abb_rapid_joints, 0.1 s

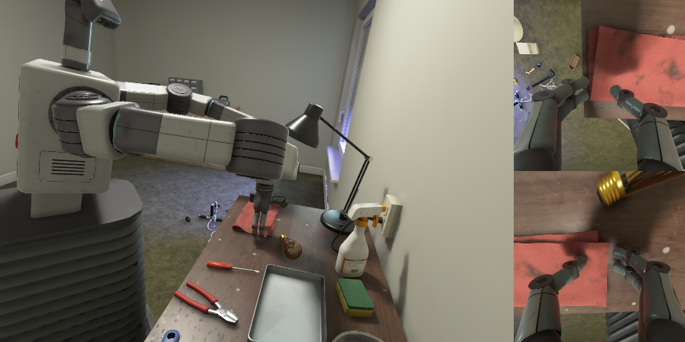R joints 104 50 -116 94 -90 67 -1, 541 -240 783, 0 0 -100, -72 -70 0, 38, tips 0 -28 146, 12 27 147, -12 27 147. L joints 101 0 -116 41 -69 70 -98, 689 -31 827, 5 -5 -100, -72 -70 0, 30, tips 0 24 145, 12 -23 147, -12 -23 147. Torso joints 205. Camera 49 -885 1297, 54 77 -35, 83 -54 9
T_ROB_R: MoveAbsJ [103.7,49.7,-115.6,94.0,-89.7,66.8,-0.5], vmax, fine, tool0;
T_ROB_R: g_MoveTo 37.5;
T_ROB_R: Set_thumb [0.0,-27.7,145.6];
T_ROB_R: Set_index [11.5,26.8,146.7];
T_ROB_R: Set_middle [-11.5,26.9,146.5];
T_ROB_L: MoveAbsJ [101.1,0.3,-116.0,41.2,-68.6,69.7,-98.3], vmax, fine, tool0;
T_ROB_L: g_MoveTo 30.1;
T_ROB_L: Set_thumb [0.0,24.2,145.4];
T_ROB_L: Set_index [11.5,-23.1,146.9];
T_ROB_L: Set_middle [-11.5,-23.0,146.6];
Set_torso [205.0];

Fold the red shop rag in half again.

T_ROB_R: MoveAbsJ [103.6,48.3,-115.5,92.4,-88.9,67.9,-0.9], vmax, fine, tool0;
T_ROB_R: g_MoveTo 27.7;
T_ROB_R: Set_thumb [0.0,-22.7,145.6];
T_ROB_R: Set_index [11.5,21.8,146.7];
T_ROB_R: Set_middle [-11.5,21.9,146.5];
T_ROB_L: MoveAbsJ [101.1,0.2,-116.0,41.1,-68.6,69.7,-98.3], vmax, fine, tool0;
T_ROB_L: g_MoveTo 30.2;
T_ROB_L: Set_thumb [0.0,24.5,145.5];
T_ROB_L: Set_index [11.5,-23.4,147.0];
T_ROB_L: Set_middle [-11.5,-22.5,146.9];
